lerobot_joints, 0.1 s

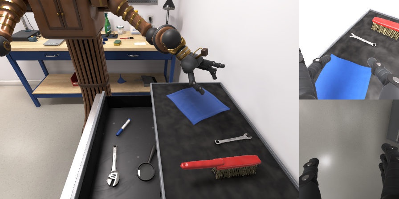R joints 54 0 62 0 -115 -90, 700 -237 315, 0 0 -100, 0 100 0, 126, tips 0 -75 145, 23 74 147, 0 74 147, -23 74 147. L joints 21 50 86 8 -78 120, 606 705 358, 41 66 -63, 65 -69 -30, 78, tips 0 49 145, 23 -99 132, 0 -46 147, -23 -98 133. Torso joints 906. Camera 1132 426 708, -77 6 -63, 6 100 2
{"right_j1.pos": 53.5, "right_j2.pos": 0.0, "right_j3.pos": 61.6, "right_j4.pos": 0.0, "right_j5.pos": -115.2, "right_j6.pos": -90.0, "right_grip.pos": 100, "right_thumb_x.pos": 0.0, "right_thumb_y.pos": -75.3, "right_thumb_z.pos": 145.1, "right_index_x.pos": 23.0, "right_index_y.pos": 73.6, "right_index_z.pos": 146.7, "right_middle_x.pos": 0.0, "right_middle_y.pos": 73.6, "right_middle_z.pos": 146.7, "right_ring_x.pos": -23.0, "right_ring_y.pos": 73.6, "right_ring_z.pos": 146.7, "left_j1.pos": 21.2, "left_j2.pos": 49.9, "left_j3.pos": 86.4, "left_j4.pos": 8.2, "left_j5.pos": -77.9, "left_j6.pos": 119.9, "left_grip.pos": 62, "left_thumb_x.pos": 0.0, "left_thumb_y.pos": 49.3, "left_thumb_z.pos": 145.1, "left_index_x.pos": 23.0, "left_index_y.pos": -99.1, "left_index_z.pos": 132.3, "left_middle_x.pos": 0.0, "left_middle_y.pos": -46.4, "left_middle_z.pos": 146.7, "left_ring_x.pos": -23.0, "left_ring_y.pos": -97.8, "left_ring_z.pos": 133.3, "t1.pos": 906.0}

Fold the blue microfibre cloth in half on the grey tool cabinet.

{"right_j1.pos": 53.5, "right_j2.pos": 0.0, "right_j3.pos": 61.7, "right_j4.pos": 0.0, "right_j5.pos": -115.2, "right_j6.pos": -90.0, "right_grip.pos": 100, "right_thumb_x.pos": 0.0, "right_thumb_y.pos": -75.3, "right_thumb_z.pos": 145.1, "right_index_x.pos": 23.0, "right_index_y.pos": 73.6, "right_index_z.pos": 146.8, "right_middle_x.pos": 0.0, "right_middle_y.pos": 73.6, "right_middle_z.pos": 146.8, "right_ring_x.pos": -23.0, "right_ring_y.pos": 73.6, "right_ring_z.pos": 146.8, "left_j1.pos": 22.6, "left_j2.pos": 48.6, "left_j3.pos": 84.8, "left_j4.pos": 16.7, "left_j5.pos": -87.1, "left_j6.pos": 133.1, "left_grip.pos": 57, "left_thumb_x.pos": 0.0, "left_thumb_y.pos": 48.3, "left_thumb_z.pos": 145.1, "left_index_x.pos": 23.0, "left_index_y.pos": -101.3, "left_index_z.pos": 130.1, "left_middle_x.pos": 0.0, "left_middle_y.pos": -44.4, "left_middle_z.pos": 146.8, "left_ring_x.pos": -23.0, "left_ring_y.pos": -102.8, "left_ring_z.pos": 129.3, "t1.pos": 906.0}
